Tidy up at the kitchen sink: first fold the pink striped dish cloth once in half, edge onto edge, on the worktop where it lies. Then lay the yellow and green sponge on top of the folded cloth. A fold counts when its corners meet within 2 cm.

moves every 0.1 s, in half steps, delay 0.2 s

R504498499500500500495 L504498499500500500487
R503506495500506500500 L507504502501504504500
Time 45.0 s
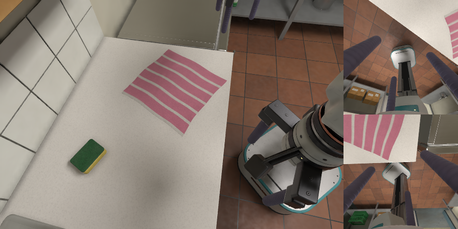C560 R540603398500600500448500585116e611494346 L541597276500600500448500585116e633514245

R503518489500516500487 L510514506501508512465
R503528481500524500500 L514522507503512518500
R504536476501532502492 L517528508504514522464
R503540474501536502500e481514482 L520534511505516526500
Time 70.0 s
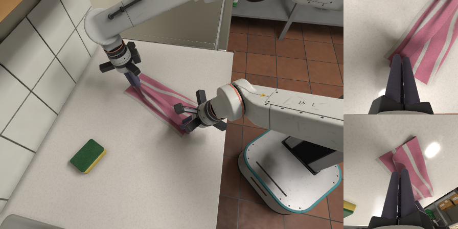C560 R458644368517599501530493595009e541551370 L499653328453586517489475596009e603557264

hold
R504498499
R499502498502504499500
R488516495502514499500
R481532493504520499500
R484538494502518501500
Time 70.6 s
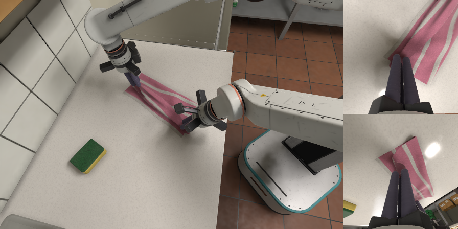C560 R457644368517599502531493595009e541551370 L499653328452586517489475596009e603558264

R491532496501514504523
R499516498
hold
hold
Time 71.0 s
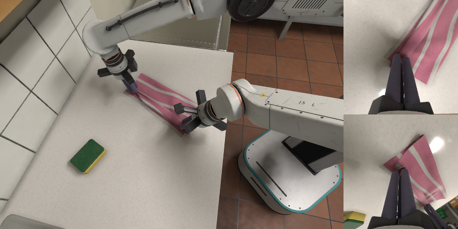C560 R453652367517598501543491590009e538563370 L499653328453586517489475596009e603557264

R499496498501500502500
R487500499500500506500
R477500500499500513500
R473498499500500515500
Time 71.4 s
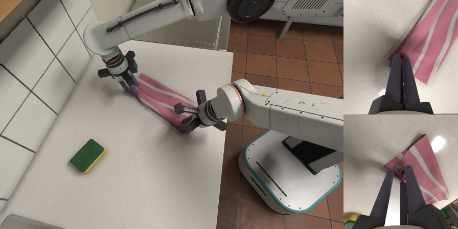C560 R453653367516599501544492589032e538563370 L499653328452586517489475596009e603557264

R472492497498500515500
R472492497498500517500
R474486497500500516500
R481476497499500511500
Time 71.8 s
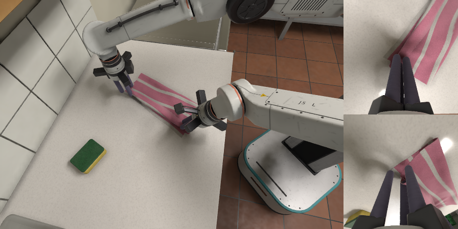C560 R446653367507600500545497589032e538564370 L499653328452586517489475596009e603557264

R487464497500500506500
R492452500499500504500
R498452499
R502472499501500502500
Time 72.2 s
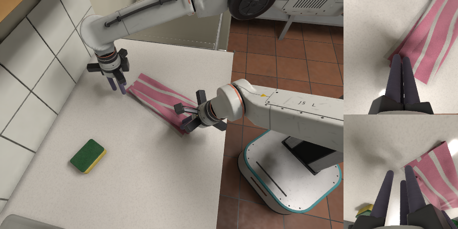C560 R441648366498600500545501589032e538561370 L499653328453586517489475596009e603557264

hold
hold
hold
hold
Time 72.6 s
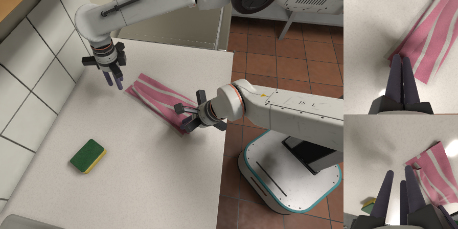C560 R440642366497600500545502589032e539558370 L499653328452586517489475596009e603558264

hold
R508498500
hold
hold
hold
